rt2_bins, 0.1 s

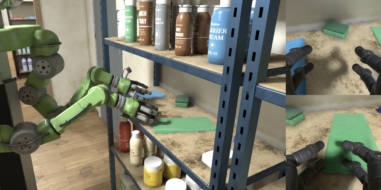R 593 200 34, 79 44 -42, 50 -87 2, 30, tips 18 -23 147, 18 23 146, -18 23 146, -18 -23 146. L 501 361 69, 81 42 -41, 46 -89 0, 75, tips 18 45 146, 18 -46 147, -18 -46 146, -18 45 147. Camera 818 -678 452, -28 90 -34, 95 30 0

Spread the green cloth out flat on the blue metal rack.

0 127 128 126 128 128 128 194 128 128 128 128 128 128 128 128 128 128 128 128 128 128 128 128 128 128 103 128 128 128 128 128 128 128 128 128 128 128 128
